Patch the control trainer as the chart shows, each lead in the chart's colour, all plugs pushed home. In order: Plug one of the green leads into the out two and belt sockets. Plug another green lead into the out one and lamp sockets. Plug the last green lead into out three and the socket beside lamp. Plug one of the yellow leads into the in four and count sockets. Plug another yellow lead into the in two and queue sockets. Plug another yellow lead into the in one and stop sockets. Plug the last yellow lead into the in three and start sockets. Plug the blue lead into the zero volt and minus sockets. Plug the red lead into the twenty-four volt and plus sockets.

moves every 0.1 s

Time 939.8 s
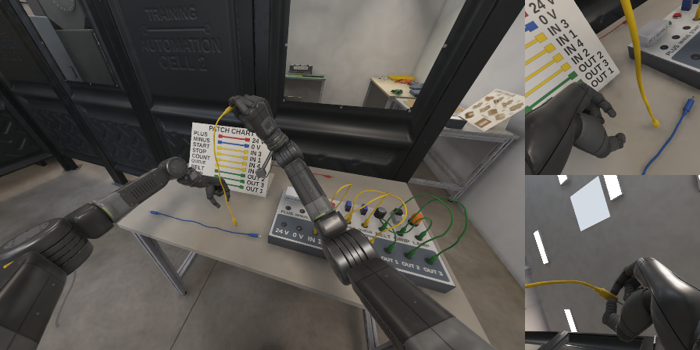C537 R477534375422469554494417444000t518535606i519556608m506545563r490543556l478542551e550596301 L460625370526594478436500423017t515475624i515431626m507456574r490459566l479461559e399579293 E500534

L501499499
hold
hold
hold
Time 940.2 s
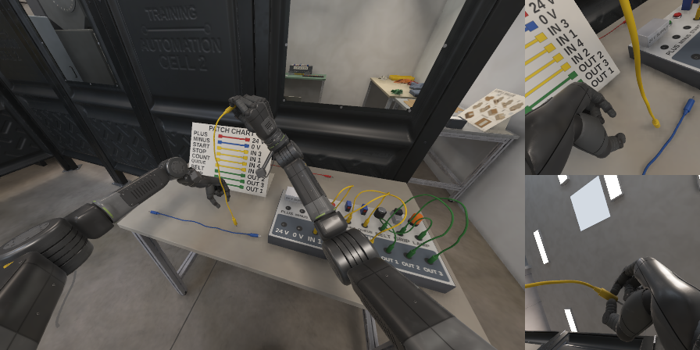C537 R478535375422469554494417445000t518535606i519556608m506545563r490543556l478542551e550596301 L460626370526594478436500423017t515475624i515431626m507456574r490459566l479461559e399579293 E500534

R501498499
hold
hold
hold
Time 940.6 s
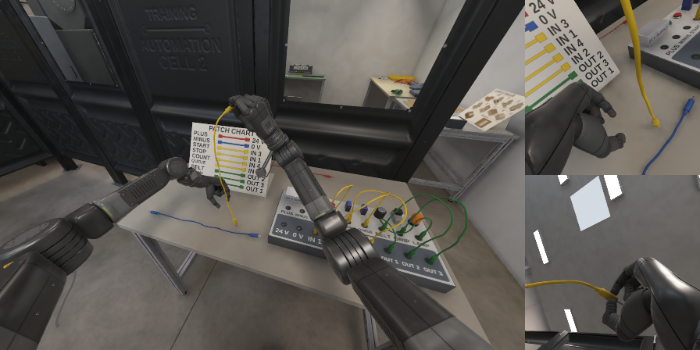C537 R478534375422469554494417445000t518535606i519556608m506545563r490543556l478542551e550596301 L460625370526594478436500423017t515475624i515431626m507456574r490459566l479461559e399579293 E500534

hold
L506504491497500494500t500496500i500505500
L512510483495500489500i500505499
L518516476494500487500t501487497i502513496m500500498r500500498l500500498
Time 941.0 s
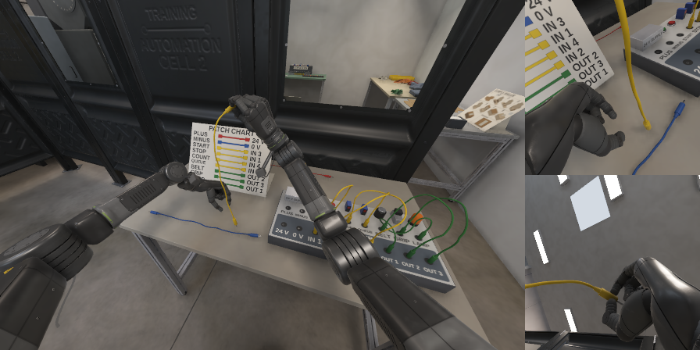C537 R477534375422469554494417445000t518535606i519556608m506545563r490543556l478542551e549596301 L463628366535590474436502423011t515472624i515435625m507457574r490459566l479461559e398582291 E500534

Rt501515492i504485489m500500499 L521516475494500489500t500497500i500502500m500500501r500501500l500501500
L522512477496500493500t501493498i501507498m500500499r500500499l500500499
L519507483t499504502i498495502m500500501r500500501l500500501
L512502490500500499500t500496499i500504499
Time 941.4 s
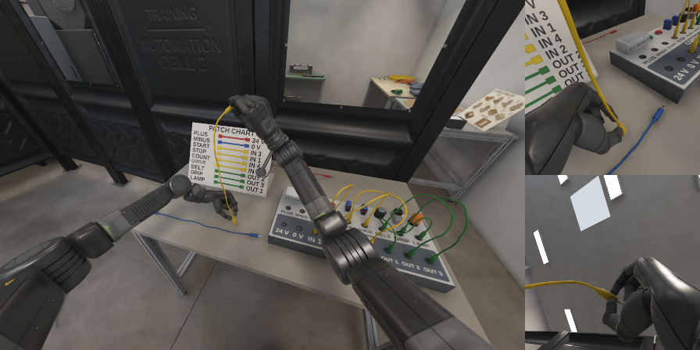C537 R477534375422469554494417445000t517535606i519556608m506545562r490543556l478542551e550596301 L470632359542586471437504423003t516466623i516441624m507457573r490460565l479461559e397588288 E500534

Lt501489497i502510497m500500497r500500498l500500498
Lt500502501i500497501m500500501r500500501l500500501
hold
Lt499509502i498491502
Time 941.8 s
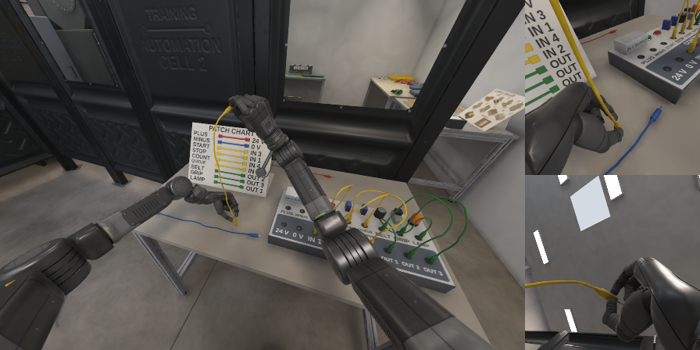C537 R477534375422469554494417445000t517535606i519556608m506545562r490543556l478542551e550596301 L471633359542586471437505423006t515468624i516438625m507457574r490460566l478461560e397588287 E500534

Lt500504501i499497501
hold
hold
hold
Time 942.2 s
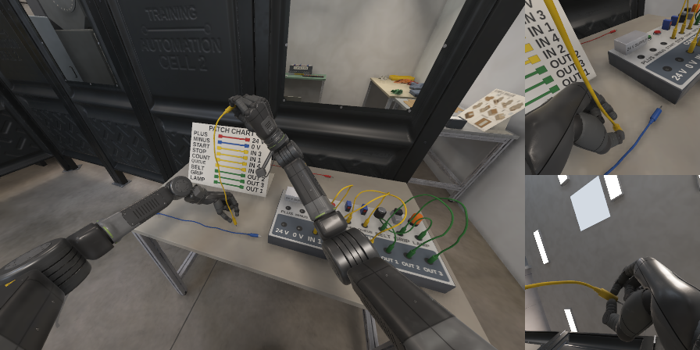C537 R477534375422469554494417445000t517535606i519556608m506545562r490543556l478542551e549596301 L471633359542586471437505423009t515471625i515436626m507457574r490460566l478461560e397588287 E500534

hold
Lt500493500i501507500
L501499500
Lt500493499i501507499
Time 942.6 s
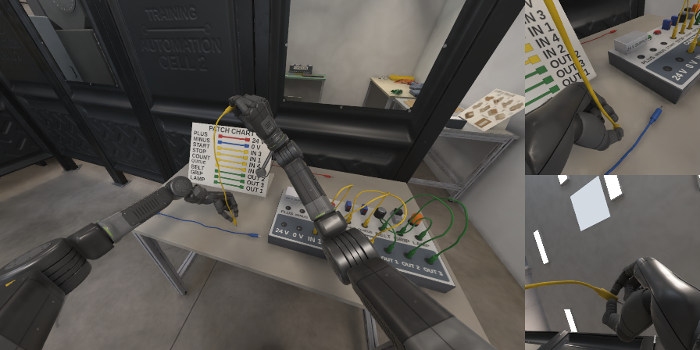C537 R477534375422469554494417445000t517535606i519556608m506545562r490543556l478542551e549596301 L471633359542586471437505423001t515465625i516442626m507457574r490460566l478461560e397588287 E500534

Lt500494499i501507499
Lt500495500i501506500
Lt499500500i500502500
Lt500496498i500504498m500500499r500500499l501500499
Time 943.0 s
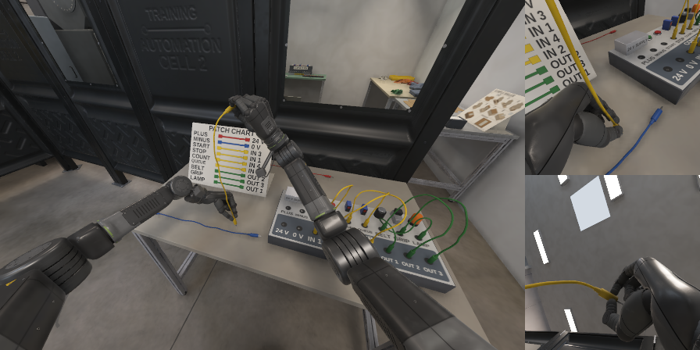C537 R477534375422469554494417445000t517535606i519556608m506545562r490543556l478542551e549596301 L471633359542586471437505423000t515463625i517444627m507457574r490460566l478461560e397588287 E500534

Lt501492496i501509495m500500497r500500497l501500497
Lt501485496i502512496
Lt501487497i502510496m500500497r500500497
Lt501492499i501506498m500500497r500500497l500500497
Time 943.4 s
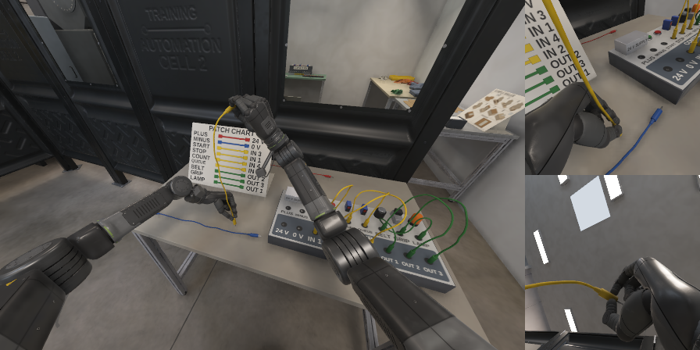C537 R477534375422469554494417445000t517535606i519556608m506545562r490543556l478542551e549596301 L471633359542586471437505423000t515461625i517446626m507456571r490460563l479461557e397588287 E500534

Lm500500497
Lm500500497r500500497
Lm500500497r500499498l500499498
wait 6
Lt501494498i501507498m500500501l500500501
Lt500499499i500502499m500500503r500500502l500500502
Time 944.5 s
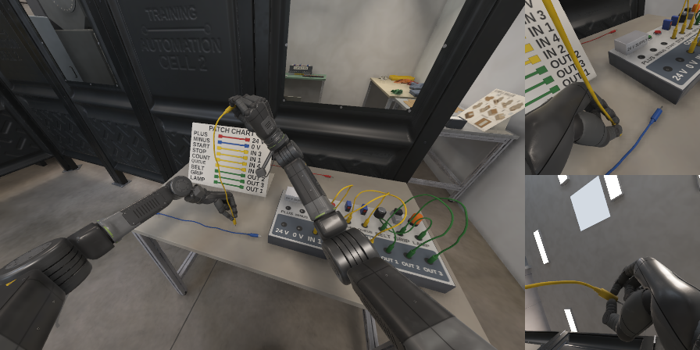C537 R477534375422469554494417445000t517535606i519556608m506545562r490543556l478542551e549596301 L471633359542586471437505423000t515461625i516445626m507456567r490459559l479460554e397588287 E500534

Lt500506499i499495499m500500506
Lt500509500i499491499m500500506r500503504l501502504
Lt500509500i499491499m500500502r500502504
L502499499t500505500i499494500m499500502
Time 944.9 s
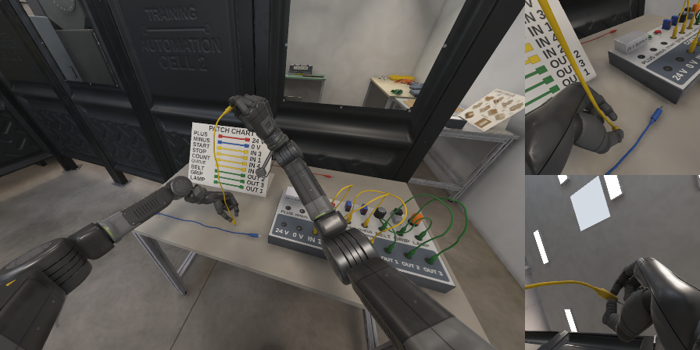C537 R477534375422469554494417445000t517535606i519556608m506545562r490543556l478542551e549596301 L471633359542586471437505423008t515470624i515437625m507456573r491461564l479462558e397588287 E500534

Ll500500502
Lr500499501
Lm500500501
Lr500499501
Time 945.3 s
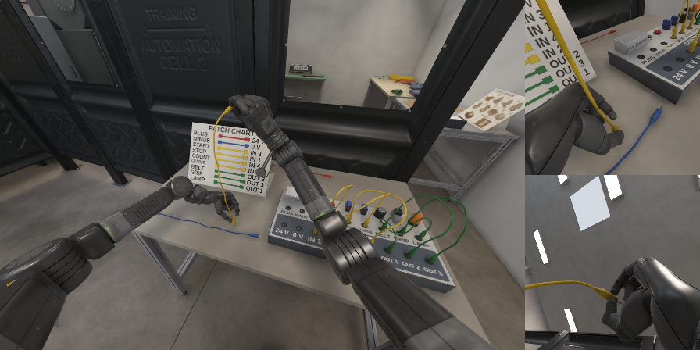C537 R477534375422469554494417445000t517535606i519556608m506545562r490543556l478542551e549596301 L471633359542586471437505423009t515470624i515436625m506457574r491460565l479461559e397588287 E500534

hold
hold
L497498499
L495498499501499499500
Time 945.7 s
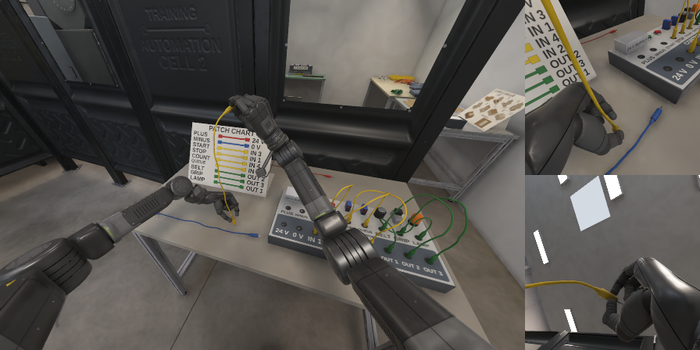C537 R477534375422469554494417445000t517535606i519556608m506545562r490543556l478542551e549596301 L471633359542586471437505423009t515470624i515436625m506457574r491460566l479461559e397588287 E500534

L495498499
hold
hold
hold
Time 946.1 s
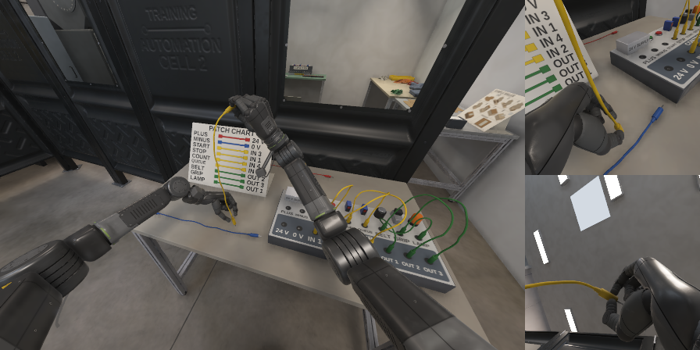C537 R477534375422469554494417445000t517535606i519556608m506545562r490543556l478542551e550596301 L470633359543586472438506422009t515470624i515436625m506457574r491460566l479461559e396588286 E500534

L501499500t500496500i500504500
L501499500
L502499500i500505500
Lt500496500i500505500
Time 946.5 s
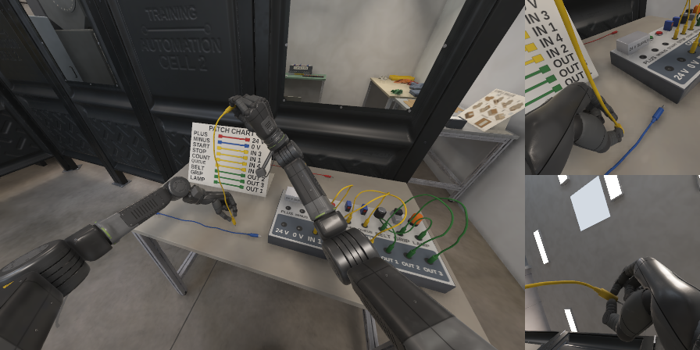C537 R477534375422469554494417445000t517535606i519556608m506545562r490543556l478542551e550596301 L470633359543585472438506422003t515466624i516440625m506457574r491460566l479461559e396588287 E500534

L501499499i500505500
Lt500497500i501505500
Lt500496500i501505500
Lt500498500
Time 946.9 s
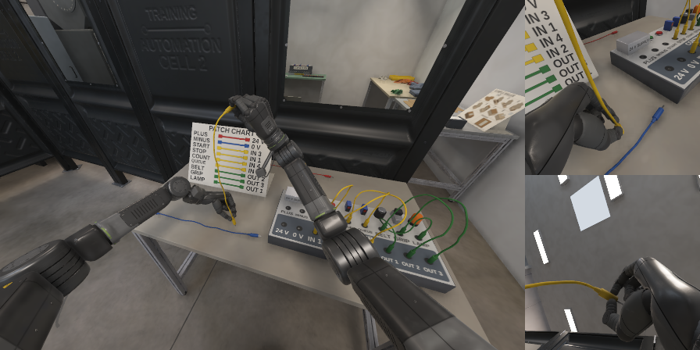C537 R477534375422469554494417445000t517535606i519556608m506545562r490543556l478542551e549596301 L470633359543586472438506422000t515464624i516444626m506457574r491460566l479461559e396588287 E500534

Lt500497499i500504498m500500499
Lt501493497i501508496m500500497r500500498l500499498
Lt501487496i502512495r500500497l501500497
Li502512496m500500497
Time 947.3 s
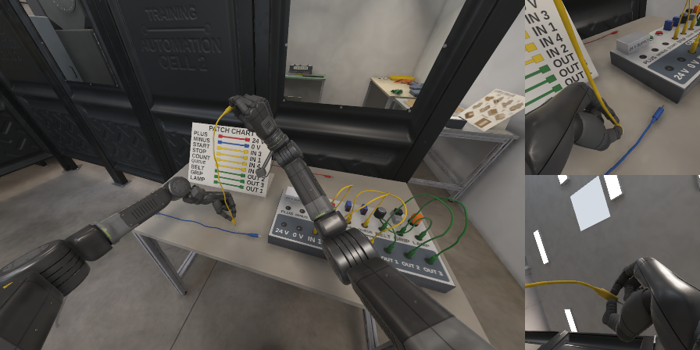C537 R477534375422469554494417445000t517535606i519556608m506545562r490543556l478542551e549596301 L470633359543586472438506422000t515463624i516446625m506456572r491460564l479461557e396588287 E500534

Lm500500497r500500497l501500497
Lm500500497r500500497
Li502512496m500500497l500500498
Lm500500497r499500497l500500498
hold
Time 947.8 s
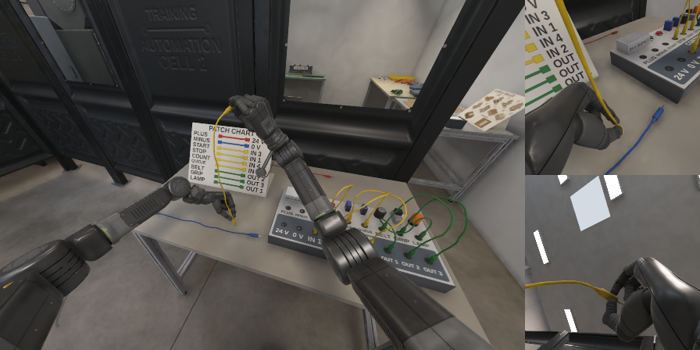C537 R477534375422469554494417445000t517535606i519556608m506545562r490543556l478542551e549596301 L470633359543586472438506422000t515463624i516446626m506456568r491460560l479461554e396588287 E500534

Lm500500497r500499497l500499498
hold
Lm500500497r500499498l500499498
hold
hold
Lm500499499r500499499l500499499
hold
hold
Lr499498499
Rt501514493i504484488
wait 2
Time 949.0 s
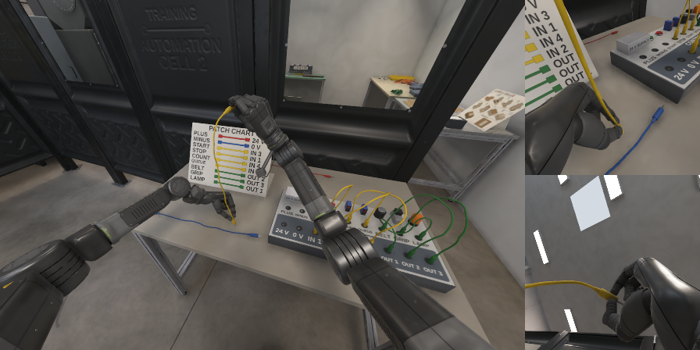C537 R477534376422469554494417445000t517535606i519555608m506545562r490543556l478542551e549596301 L470633359543586472438506422000t515463624i516446626m506455563r490457556l478459551e396588287 E500534

R524494501e520497503 L506487497501503501500
R547488502500501501500e537497503 L513475494502507502500
R565483498500502501500e548501499 L527466488504513505500
R566482489500502501500 L538467482505519507500
